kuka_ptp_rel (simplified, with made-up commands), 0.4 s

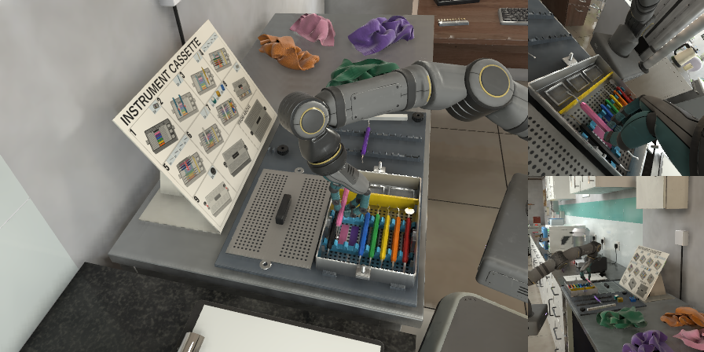R joints -14 58 62 48 -33 113 -138, 417 291 71, 21 6 -98, -93 -29 -22, 5, tips 13 31 104, 18 48 105, 4 48 105. Torso joints 480. Base. Camera 189 779 642, 48 -57 -67, -82 -56 -11

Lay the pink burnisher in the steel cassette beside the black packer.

PTP_REL {A1 -2.44, A2 1.55, A3 -0.68, A4 -0.38, A5 0.02, A6 -1.35, A7 1.42}
GRIP(0.0)
